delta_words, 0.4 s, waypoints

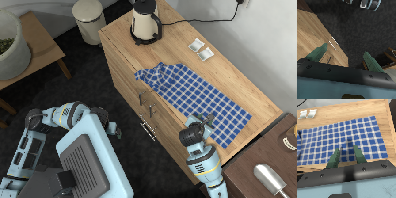R 242 1161 403, 45 68 57, 78 0 -62, 42. L -210 1160 334, 0 100 0, -99 0 12, 110. Camera 1767, -2 92 40, 100 2 0

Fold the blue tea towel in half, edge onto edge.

R right 80 down 22 near 77 tipnear 2 cw 7 tipleft 1 L right 5 down 3 away 5 cw 4 tipright 1
